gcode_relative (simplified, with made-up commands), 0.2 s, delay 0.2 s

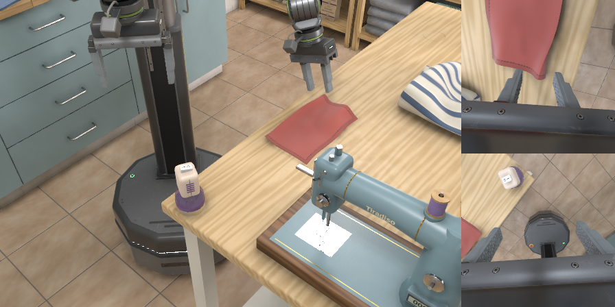R 598 51 278, 0 0 -100, 0 -100 0, 110. L 332 450 53, 22 22 -95, -67 -68 -31, 45. Camera 1345 202 752, -74 1 -67, 5 100 -4

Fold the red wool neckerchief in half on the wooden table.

T1 G91 G1 X0.0 Y-0.1 Z0.0
T2 G91 G1 X-0.2 Y-0.1 Z-7.8 A-1.7 B2.0 C-0.1 S45.1
